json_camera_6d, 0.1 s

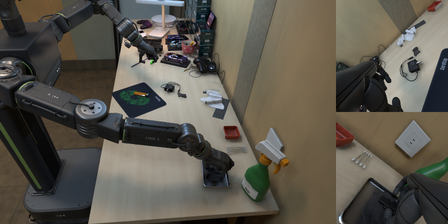R 179 203 814, 14 77 63, 98 -2 -19, 20, tips 14 17 90, 14 62 91, 5 37 62, -8 34 56, -18 33 50. L -98 -248 1181, -1 76 65, -100 4 -6, 20, tips 13 -16 91, 14 -62 92, 5 -36 62, -8 -34 55, -18 -33 50. Camera 696, 0 -77 -64
{"right": {"position": [0.179, 0.203, 0.814], "rotation": [0.137, -0.641, 0.755, 0.981, -0.019, -0.194], "gripper": 0.020, "thumb": [0.014, 0.017, 0.090], "index": [0.014, 0.062, 0.091], "middle": [0.005, 0.037, 0.062], "ring": [-0.008, 0.034, 0.056], "little": [-0.018, 0.033, 0.050]}, "left": {"position": [-0.098, -0.248, 1.181], "rotation": [0.072, 0.644, -0.761, -0.997, 0.042, -0.059], "gripper": 0.020, "thumb": [0.013, -0.016, 0.091], "index": [0.014, -0.062, 0.092], "middle": [0.005, -0.036, 0.062], "ring": [-0.008, -0.034, 0.055], "little": [-0.018, -0.033, 0.050]}}

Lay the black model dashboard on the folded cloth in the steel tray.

{"right": {"position": [0.178, 0.187, 0.801], "rotation": [0.137, -0.642, 0.755, 0.981, -0.019, -0.194], "gripper": 0.020, "thumb": [0.014, 0.017, 0.090], "index": [0.014, 0.062, 0.091], "middle": [0.005, 0.036, 0.062], "ring": [-0.009, 0.034, 0.055], "little": [-0.018, 0.033, 0.049]}, "left": {"position": [-0.098, -0.248, 1.181], "rotation": [0.072, 0.644, -0.762, -0.997, 0.042, -0.058], "gripper": 0.021, "thumb": [0.013, -0.016, 0.091], "index": [0.014, -0.062, 0.092], "middle": [0.005, -0.036, 0.062], "ring": [-0.008, -0.034, 0.055], "little": [-0.018, -0.033, 0.050]}}
